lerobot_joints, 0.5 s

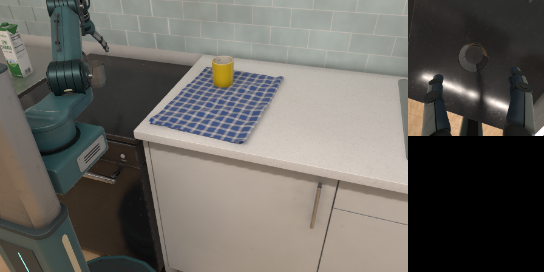R joints -8 -24 47 55 -1 67 95, 602 261 165, 17 8 -98, 45 -89 0, 106, tips 0 -64 122, 10 63 123, -10 63 123. Torso joints 696. Camera -503 -665 699, 75 31 -58, 36 -93 -4
{"j1.pos": -7.6, "j2.pos": -23.9, "j3.pos": 46.6, "j4.pos": 54.9, "j5.pos": -1.2, "j6.pos": 67.3, "j7.pos": 95.2, "grip.pos": 100, "thumb_x.pos": 0.0, "thumb_y.pos": -63.5, "thumb_z.pos": 122.4, "index_x.pos": 9.7, "index_y.pos": 62.8, "index_z.pos": 123.5, "middle_x.pos": -9.7, "middle_y.pos": 62.8, "middle_z.pos": 123.3, "t1.pos": 695.9}

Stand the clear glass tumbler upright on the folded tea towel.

{"j1.pos": -9.2, "j2.pos": -22.9, "j3.pos": 50.4, "j4.pos": 53.1, "j5.pos": -1.2, "j6.pos": 65.4, "j7.pos": 95.5, "grip.pos": 100, "thumb_x.pos": 0.0, "thumb_y.pos": -63.5, "thumb_z.pos": 122.4, "index_x.pos": 9.7, "index_y.pos": 62.6, "index_z.pos": 123.7, "middle_x.pos": -9.7, "middle_y.pos": 62.6, "middle_z.pos": 123.6, "t1.pos": 695.9}
